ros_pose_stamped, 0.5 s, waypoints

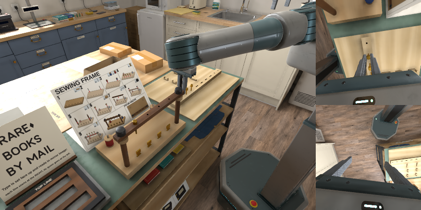R 437 -279 430, 0 0 -100, 0 100 0, 128. L 428 445 79, 0 0 -100, 96 29 0, 15. Base. Camera -259 1015 679, 67 -41 -62, -53 -85 -2
right_pose: {position: {x: 0.4374, y: -0.2787, z: 0.4304}, orientation: {x: 0.000, y: -1.000, z: 0.001, w: 0.001}}
right_gripper: {position: 0.1280}
left_pose: {position: {x: 0.4276, y: 0.4451, z: 0.0794}, orientation: {x: 0.596, y: 0.803, z: 0.000, w: 0.000}}
left_gripper: {position: 0.0148}
base: {forward: 0.0000, left: 0.0000, turn_left: 0.000}

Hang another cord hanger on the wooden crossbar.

right_pose: {position: {x: 0.4375, y: -0.2787, z: 0.4303}, orientation: {x: 0.000, y: -1.000, z: 0.000, w: 0.001}}
left_pose: {position: {x: 0.4256, y: 0.4491, z: 0.1188}, orientation: {x: 0.596, y: 0.803, z: -0.001, w: -0.001}}
left_gripper: {position: 0.0000}
base: {forward: 0.0002, left: -0.0001, turn_left: 0.000}
